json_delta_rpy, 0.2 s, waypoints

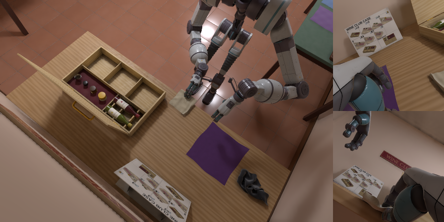R 591 28 835, 88 7 -47, 47 3 88, 0, tips 21 45 154, 30 65 155, 5 64 155. L 649 265 973, 0 -14 -99, -100 1 0, 50, tips 21 -23 153, 30 -93 155, 6 -93 154. Base. Camera 1326 247 2197, -36 -18 -91, -60 80 8

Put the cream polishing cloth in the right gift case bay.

{"right": {"position": {"x": 0.5, "y": 0.0, "z": 2.4}, "rotation": {"roll": 0.0, "pitch": 0.3, "yaw": 0.0}, "thumb": {"thumb_x": 1.1, "thumb_y": 18.4, "thumb_z": -6.0}, "index": {"index_x": -1.1, "index_y": -11.6, "index_z": -4.1}, "middle": {"middle_x": 1.0, "middle_y": -5.4, "middle_z": -2.9}}, "left": {"position": {"x": 0.1, "y": 0.0, "z": 0.0}, "thumb": {"thumb_x": 0.0, "thumb_y": -0.1, "thumb_z": 0.0}, "index": {"index_x": 0.0, "index_y": -0.1, "index_z": 0.0}, "middle": {"middle_x": 0.0, "middle_y": -0.4, "middle_z": 0.0}}, "base": {"forward": -0.1, "left": 0.0, "turn_left": 0.0}}
